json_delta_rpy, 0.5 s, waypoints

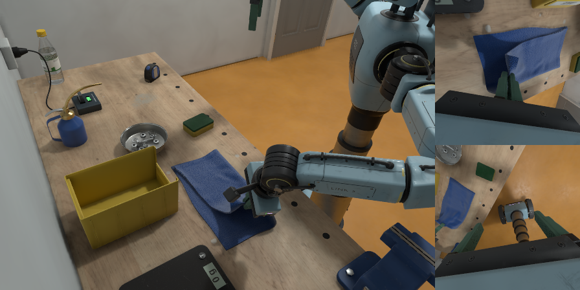R 419 48 1253, 0 0 -100, 0 -100 0, 110. L 339 505 973, 24 -30 -92, 36 -85 38, 4. Camera 330 1015 1582, 14 -75 -65, -97 -22 5

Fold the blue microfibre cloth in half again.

{"right": {"position": {"x": -0.1, "y": 0.1, "z": 0.0}}, "left": {"position": {"x": 7.5, "y": 22.5, "z": -21.0}, "rotation": {"roll": -4.2, "pitch": 2.2, "yaw": 15.6}, "grip": 0.00}}
